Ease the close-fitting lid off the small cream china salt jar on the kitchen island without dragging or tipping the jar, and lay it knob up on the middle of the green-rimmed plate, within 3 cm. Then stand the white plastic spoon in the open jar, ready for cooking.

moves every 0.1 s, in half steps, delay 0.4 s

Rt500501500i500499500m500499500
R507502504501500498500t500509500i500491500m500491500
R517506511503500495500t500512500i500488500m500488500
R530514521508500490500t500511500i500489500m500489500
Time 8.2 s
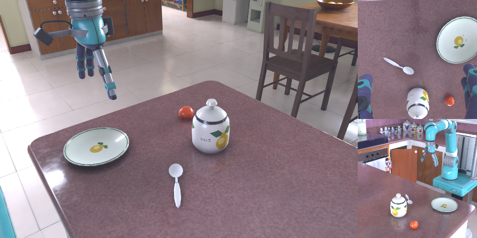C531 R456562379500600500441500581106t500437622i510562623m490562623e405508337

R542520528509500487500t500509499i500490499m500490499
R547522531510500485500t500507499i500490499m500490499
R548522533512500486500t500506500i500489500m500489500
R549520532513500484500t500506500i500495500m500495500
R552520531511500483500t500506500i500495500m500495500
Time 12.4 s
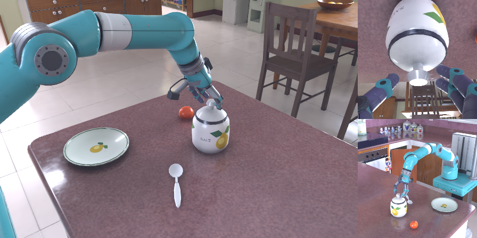C531 R515595419538588528441500580044t500470622i510529623m490529623e441543364

hold
Rt500504501i500496501m500496501
hold
Rt500505500i500495500m500495500
Rt500505500i500495500m500495500
Rt500505500i500494500m500494500
Rt500505500i500495500m500495500
Rt500505500i500495500m500495500
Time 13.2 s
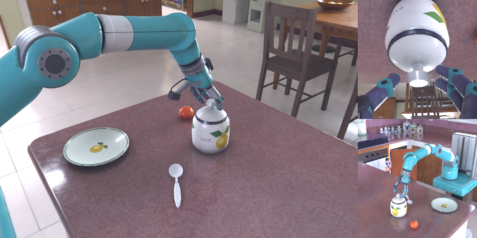C531 R515596419538588528441500580039t500473622i510527623m490527623e442543364

Rt500505500i500495500m500495500
Rt500505500i500495500m500495500
Rt500500499i500497500m500495500
Rt500502499i500498499m500499499
Rt500506498i500496498m500496498
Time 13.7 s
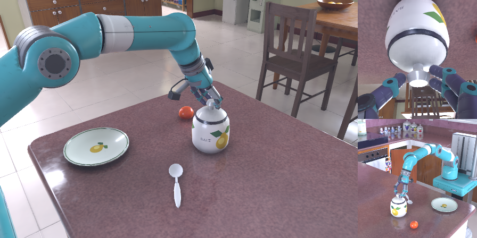C531 R516596419538588528441500580025t500480622i510520623m490520623e442543364

Rt500510497i500494498m500495498
Rt500510497
hold
Ri500494498m500494498
Ri500493498
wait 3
R500498500t500510497i500492498m500493498
R500496500t500513495i500490497m500491497
Ri500489497m500490497
R500496500t500514495
hold
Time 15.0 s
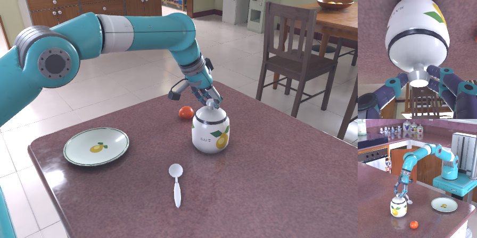C531 R516596419538588528441500580021t500482622i510518623m490517623e442543364

R500496500
hold
hold
R498498499
R498496499
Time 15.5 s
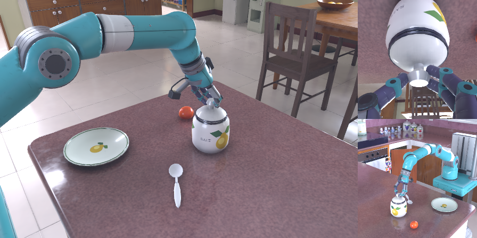C531 R516595419538588528441500580020t500483622i510517623m490517623e442544364

hold
hold
hold
hold
hold
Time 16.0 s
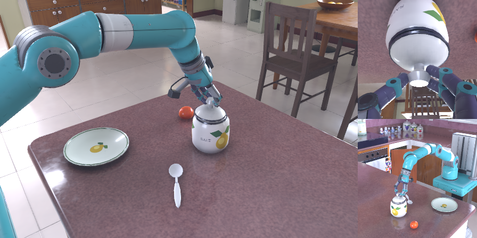C531 R515594419538588528441500580019t500483622i510517623m490517623e442543364

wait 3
R500498500
R501496498
R501494498
R500494500
R500494500
R500494500
R500494500
R500494500t500512496i500489496
R500494500
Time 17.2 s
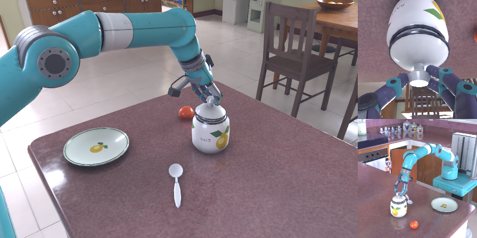C531 R516593419538588528441500580019t500483622i510517623m490517623e442543364

R500492500
R500492500
R500492500
R501492498
R501492498
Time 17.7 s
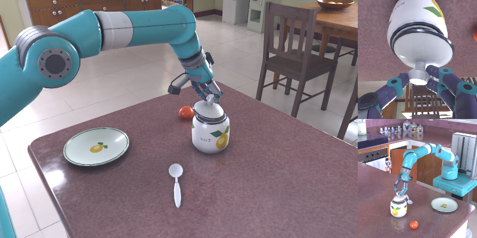C531 R516592419538588528441500580018t500484622i510517623m490515622e442544364

R500492500
R500494500
R500496500
hold
hold
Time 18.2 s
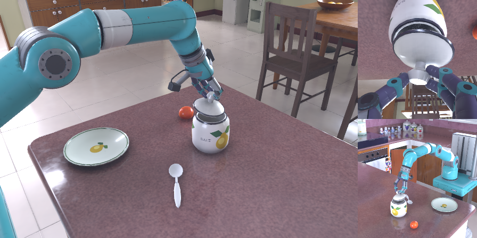C531 R516590419538588528441500580018t500484622i510517623m490515622e442544364

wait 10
R498492499
R494486499
R488480498498502499500
R480478496499502497500
R472482496499502497500
R468486496497502496500
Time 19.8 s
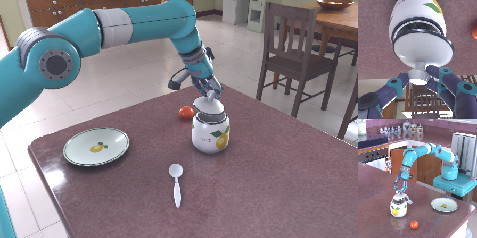C531 R516588419538588528441500580018t500484622i510517623m490515622e441543364

R467492498497502496500t500512495m500493498
R467496498499504497500
R466498499498504499500
R466498499498502499500
R467500498499502497500
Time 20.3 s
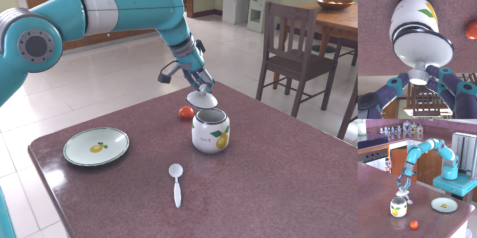C531 R509584418541587526442503581018t500484622i510517623m490515622e434533361

R467502498499502497500
R467502498498502499500
R466504499498502499500
R467506498498502499500
R467506498497502496500
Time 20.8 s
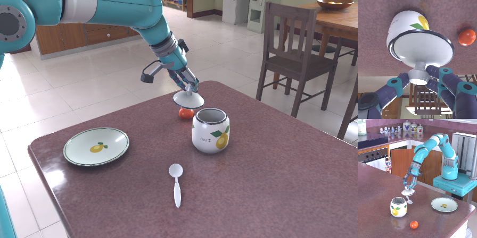C531 R500584418544586524444505583018t500484622i510517623m490516623e427525359

R467506498
R467504498498502499500
R467506498498502499500
R468510500498502499500
R468510500499502497500
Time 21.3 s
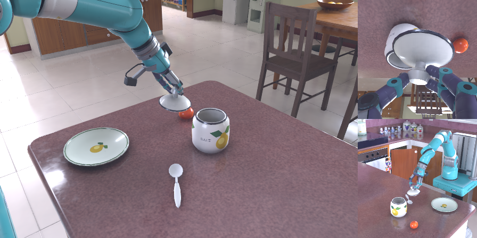C531 R491585418547586522446507584018t500484622i510517623m490516623e420521358

R469510499499502497500
R469512499498502499500
R469512499498502499500
R469512499498502499500
R470512497498502499500
